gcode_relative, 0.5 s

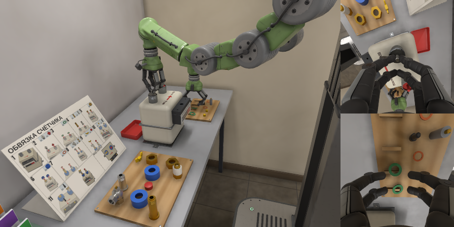R 515 -333 750, 0 4 -100, -100 -4 0, 42, tips 18 -29 131, 18 29 131, -18 29 131, -18 -29 131. L 607 -30 964, 0 0 -100, 94 -34 0, 3, tips 18 9 146, 18 -10 146, -18 -5 145, -18 5 145. Base. Camera 147 891 1370, 35 -81 -46, -93 -36 -7

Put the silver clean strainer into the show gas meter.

T1 G91 G1 X0.0 Y0.0 Z0.0 A0.0 B0.0 C0.0 S42.5
T2 G91 G1 X0.6 Y-0.2 Z-8.4 A0.0 B0.0 C0.0 S0.0
